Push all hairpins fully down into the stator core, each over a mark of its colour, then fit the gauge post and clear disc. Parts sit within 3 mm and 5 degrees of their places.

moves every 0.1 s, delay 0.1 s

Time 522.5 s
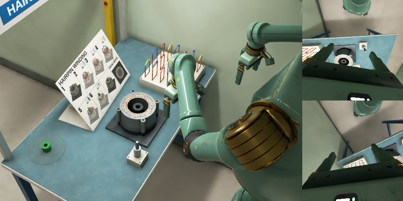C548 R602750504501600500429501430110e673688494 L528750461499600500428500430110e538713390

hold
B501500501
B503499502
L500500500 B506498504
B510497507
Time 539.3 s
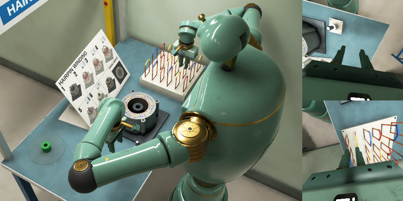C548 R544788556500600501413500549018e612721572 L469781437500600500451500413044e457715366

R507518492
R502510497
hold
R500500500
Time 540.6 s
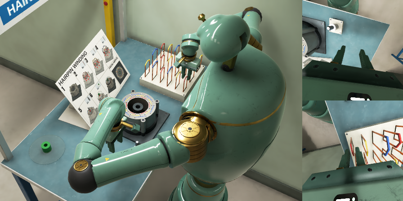C548 R547801553500600500413500549018e613725571 L469781437500600500451500413044e457715366

hold
R501500500500500500482
hold
hold
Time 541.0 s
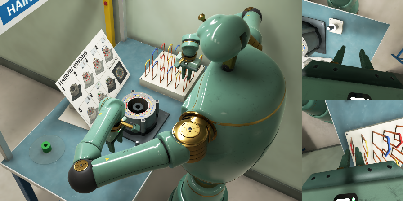C548 R547802553500600500413500549003e613725571 L469781437500600500451500413044e457715366

hold
R500498500
R500488500
R500476500
R500463500
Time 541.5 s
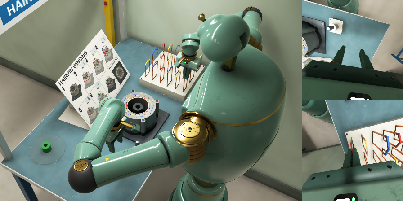C548 R547800553500600500413500549003e614724571 L469781437500600500451500413044e457715366

R500453500
R500448500500502500500
R500446499500504500500
R496447495500507500500
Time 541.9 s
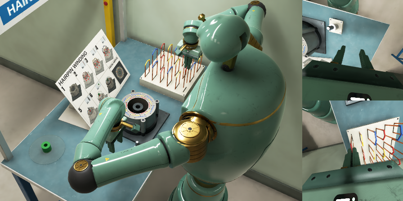C548 R547781553500600500413500550003e616716571 L469781437500600500451500413044e457715366

R490453489500509499500
R478470477500509499500
R467488466500510500500
R462499461500510500500
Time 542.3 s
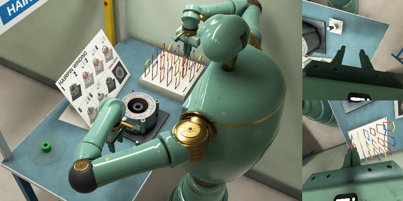C548 R542761547500600500420500560003e608718574 L470780437500600500451500413044e457715366

R462503460499509500500e436515501
R463504459499509500500e438505497
R463503461500510501500e440500492
R463504461500510501500e442499487
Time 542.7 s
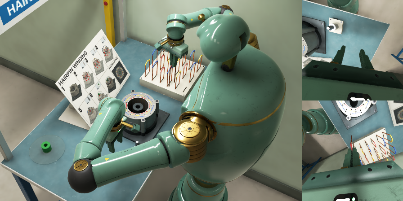C548 R526762530501600500429501571003e580725574 L469781437500600500451500413044e457715366

R462504460500510501500e443498483
R463504460500510501500e447498479
R463504461499509501500e451499475
R465504463499507501500e456498473
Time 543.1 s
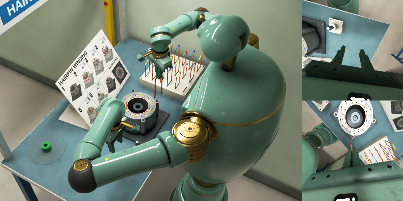C548 R510764513501600501441500581003e554724566 L469781437500600500451500413044e457715366

R468505466500506501500e463498475
R478509476
R487513486
R495509495
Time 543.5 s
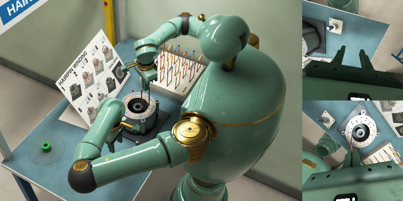C548 R497767499501600501448499586003e538724555 L469781437500600500451500413044e457715366

R499503499499500501500
hold
hold
R501504500
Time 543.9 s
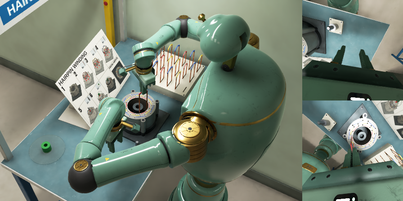C548 R495769497500600500448500586003e538726554 L469781437500600500451500413044e457715366

R503508500
R502508500
R501506500
R500509500
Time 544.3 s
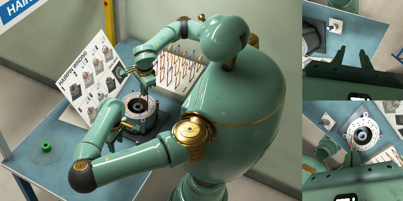C548 R496772497500600500448500586003e538727554 L469781437500600500451500413044e457715366

R500513500
R500520500e502505500
R501526500
R501533500
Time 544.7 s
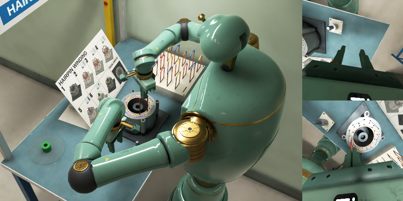C548 R496778497500600500448500586003e539730554 L469781437500600500451500413044e457715366

R500538500e504514497
R500535500e503511497
R500530500
R501522499
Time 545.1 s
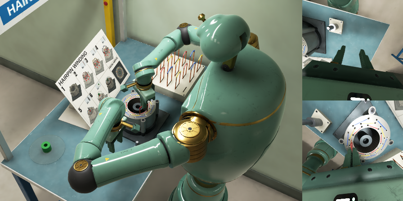C548 R496794498500600500449500586003e541736553 L469781437500600500451500413044e457715366

R500514499500500500516
R500506499
hold
R501500500
